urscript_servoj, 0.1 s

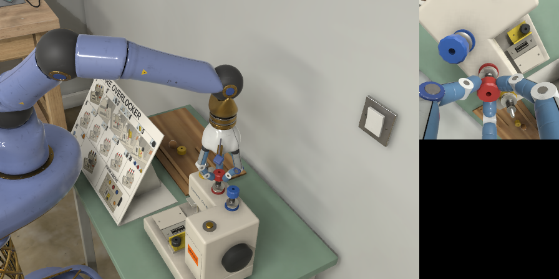R joints 89 45 54 84 -37 71 -131, 357 -426 265, 0 1 -100, -19 98 0, 22, tips 0 -19 145, 16 9 145, -17 11 146. Torso joints 571. Base. Camera -288 -1024 1037, 57 56 -61, 72 -69 4
servoj([1.5515, 0.7782, 0.9486, 1.4639, -0.6434, 1.2347, -2.2893])
rq_move(215)
set_thumb([0.000, -0.019, 0.145])
set_index([0.016, 0.009, 0.145])
set_middle([-0.017, 0.011, 0.146])
set_torso([0.571])
set_base([0.000, 0.000, 0.0000])

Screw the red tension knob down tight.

servoj([1.5125, 0.7423, 0.8682, 1.4655, -0.5798, 1.2048, -1.9027])
rq_move(242)
set_thumb([0.000, -0.006, 0.139])
set_index([0.000, 0.000, 0.136])
set_middle([0.002, -0.002, 0.135])
set_torso([0.572])
